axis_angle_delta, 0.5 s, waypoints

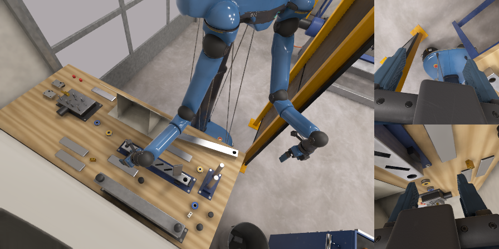R 158 -728 921, -57 -33 -75, 40 -91 10, 64. L 598 54 992, 0 0 -100, -33 -95 0, 94. Base. Camera 616 -702 1884, -43 33 -84, 48 87 9

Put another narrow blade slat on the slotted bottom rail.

right position: -3.1 -5.4 0.3; rotation: -0.09 0.90 0.43 17.2
left position: 0.0 0.0 -0.4
base: 0.0 0.0 0.0
